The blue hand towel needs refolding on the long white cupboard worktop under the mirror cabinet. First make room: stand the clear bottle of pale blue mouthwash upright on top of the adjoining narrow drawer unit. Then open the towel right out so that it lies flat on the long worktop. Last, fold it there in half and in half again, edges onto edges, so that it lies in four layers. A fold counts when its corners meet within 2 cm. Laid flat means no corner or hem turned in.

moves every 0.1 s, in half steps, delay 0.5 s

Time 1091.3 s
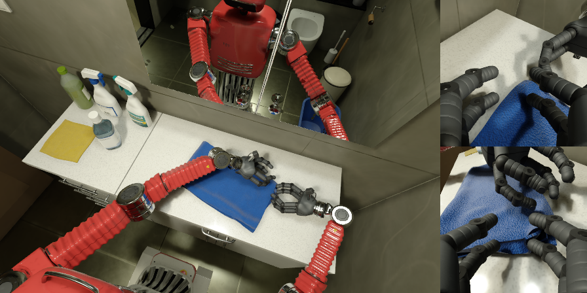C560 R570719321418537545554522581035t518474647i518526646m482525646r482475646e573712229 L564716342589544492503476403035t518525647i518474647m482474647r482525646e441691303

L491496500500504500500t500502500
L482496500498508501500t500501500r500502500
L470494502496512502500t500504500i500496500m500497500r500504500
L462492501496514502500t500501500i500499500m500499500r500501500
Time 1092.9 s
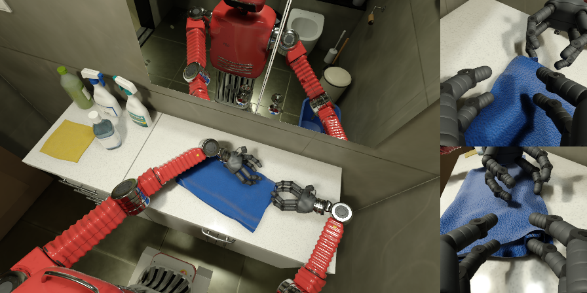C560 R570718324418537544554524581035t518474647i518526646m482525646r482475646e572711232 L551718343585545474486471405051t518534647i518466646m482467647r482533647e436692308

hold
hold
R499496498
Lm500498500
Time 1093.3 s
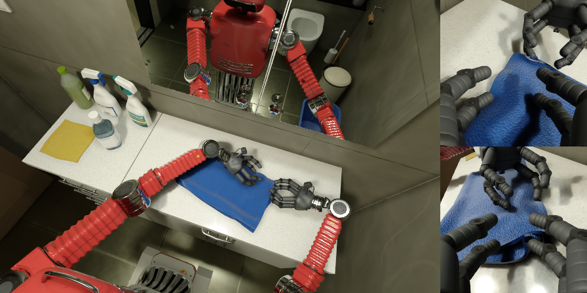C560 R569718326417536543553528580035t518474647i518526646m482525646r482475646e571711234 L551720343585545474486471405052t518534647i518466646m482467647r482533647e436692307

hold
R504496498
R508498498
R512498498
R514498497
R517498498
R517500498
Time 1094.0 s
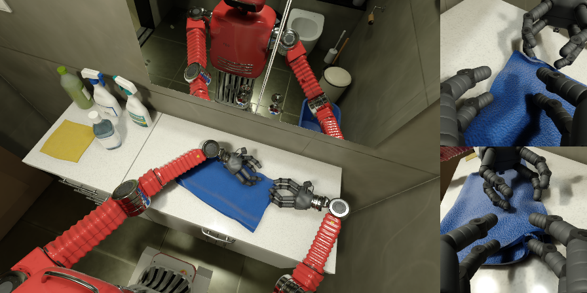C560 R568718326417536542553529580035t518474647i518526646m482525646r482475646e571710235 L551720343585545474486472405052t518534647i518466646m482467647r482533647e436692307

R518500500
R518500500t500499500m500501500r500499500
R518502500
R518502500502500499500t500498500i500502500m500502500r500498500
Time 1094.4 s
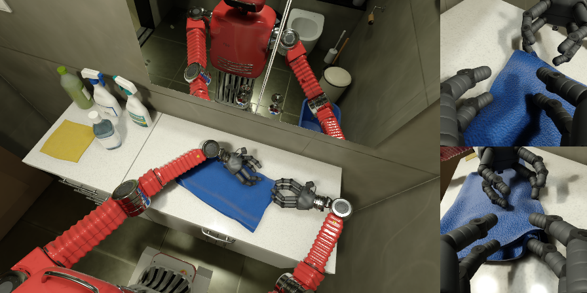C560 R571718326417536542553529580035t518474647i518526646m482525646r482475646e571709236 L551720343585545474486471405052t518534647i518466646m482466647r482533647e436692307

R521500496506500495500t500499500 L499496498
R522498491512500492500t500499500m500502500r500498500 L500494500
R523498484519500488500t500499500i500502500m500502500 L502488499500496500500
R523498479524500485500t500498500r500498500 L504482498500494500500
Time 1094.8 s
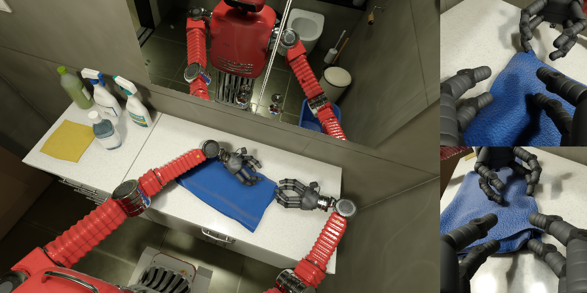C560 R575719326417536542553529580036t518474647i518526646m482525646r482474646e571706239 L551720343585545474486471405052t518534647i518466646m482466647r482533647e436692307

R518496477525500483500i500502500m500502500 L505478502502490499500m500501500
R514494479523500484500 L511472503501486497500m500501500
R507496487515500490500 L513474502499484498500
R502498495 L513478502499486498500
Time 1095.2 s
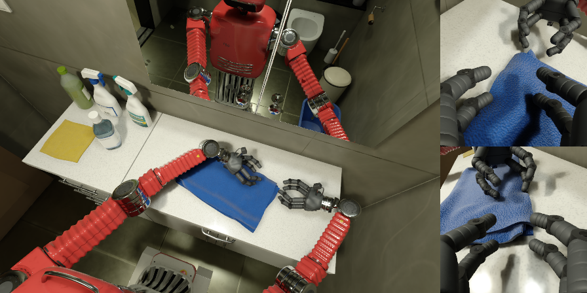C560 R579720326418536544554524581039t518473647i518527646m482527646r482473646e571703241 L551720343585545474486471405052t518534647i518466646m482466647r482533647e436692307

R499498498 L507486501501490497500
hold
L499496498
hold
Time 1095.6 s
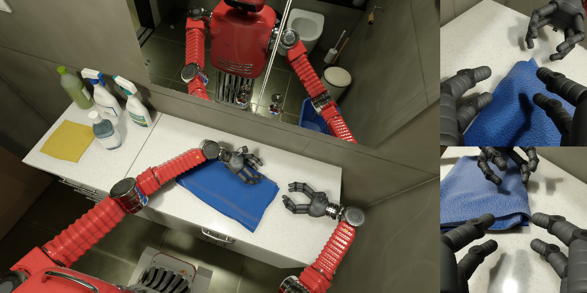C560 R584720322422538550555503583042t518471647i518529646m482529646r482471646e573707233 L553716344587545480493472404052t518534647i518466646m482466647r482533647e433693310

hold
L499496498
Rt500501500i500499500m500499500r500501500 Lt500499500i500501500m500502500r500499500
R492494497497500506500 L505498493499500498500t500497500i500505500m500505499r500495499
